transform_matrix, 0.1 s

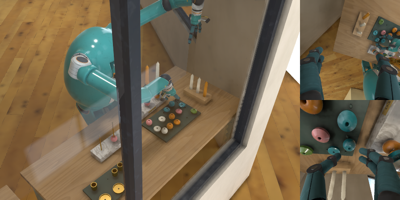R 424 112 74, 5 42 -91, -99 11 0, 44, tips 0 -31 146, 12 30 146, -12 30 147. L 445 367 394, 0 0 -100, 0 -100 0, 126, tips 0 75 145, 12 -74 147, -12 -74 147. Base. Camera 963 -1331 1432, -32 67 -67, 90 44 1
right matrix: -0.099 -0.994 0.050 0.424 -0.902 0.111 0.418 0.112 -0.421 -0.004 -0.907 0.074; gripper: 0.044; thumb: 0.000 -0.031 0.146; index: 0.012 0.030 0.146; middle: -0.012 0.030 0.147
left matrix: 1.000 0.000 -0.001 0.445 0.000 -1.000 -0.002 0.367 -0.001 0.002 -1.000 0.394; gripper: 0.126; thumb: 0.000 0.075 0.145; index: 0.012 -0.074 0.147; middle: -0.012 -0.074 0.147
base: 0.000 0.000 0.000

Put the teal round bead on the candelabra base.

right matrix: -0.098 -0.994 0.052 0.424 -0.901 0.111 0.419 0.112 -0.422 -0.006 -0.907 0.067
